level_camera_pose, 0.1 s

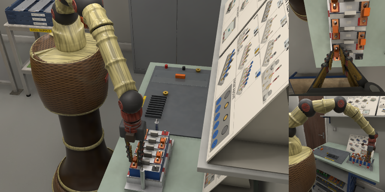R -82 1020 974, -1 100 1, 98 1 -22, 23. Base. Camera 1136, -3 59 80, 100 4 0
R480755494499600501598501478023 B500500500

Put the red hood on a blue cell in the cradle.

R479755494500600500598501478030
